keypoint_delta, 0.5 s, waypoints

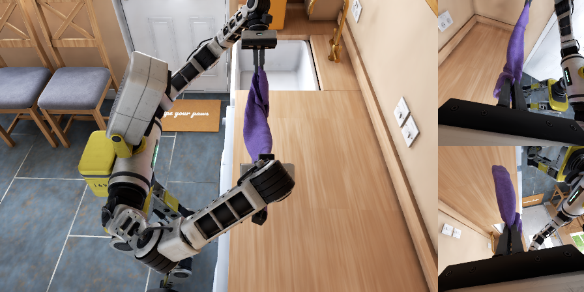R 78 637 446, 2 76 64, -100 0 2, 4. L 102 640 846, -1 64 -77, -100 0 2, 5. Base. Camera 1998, -3 77 64, 100 4 0

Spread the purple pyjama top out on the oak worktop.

R498499501528501493519507494 L498496497527510507517505508 B500500500
